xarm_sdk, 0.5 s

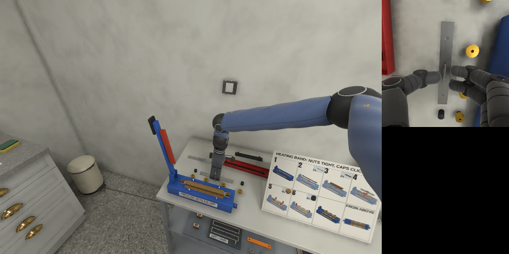R 804 -32 27, 0 0 -100, -98 18 0, 14, tips 0 -19 159, 15 18 160, -15 18 160. Camera 146 10 767, 83 14 -54, 16 -99 0
arm.set_servo_cartesian([803.6, -32.2, 27.0, -180.0, -0.1, -100.4])
arm.set_gripper_position(80)
arm.move_thumb(0.0, -19.2, 158.6)
arm.move_index(15.2, 17.6, 159.6)
arm.move_middle(-15.2, 17.6, 159.6)

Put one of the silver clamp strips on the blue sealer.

arm.set_servo_cartesian([803.7, -32.2, 15.6, -179.9, -0.1, -100.4])
arm.set_gripper_position(72)
arm.move_thumb(0.0, -16.6, 158.7)
arm.move_index(15.2, 15.8, 160.2)
arm.move_middle(-15.2, 15.8, 160.2)
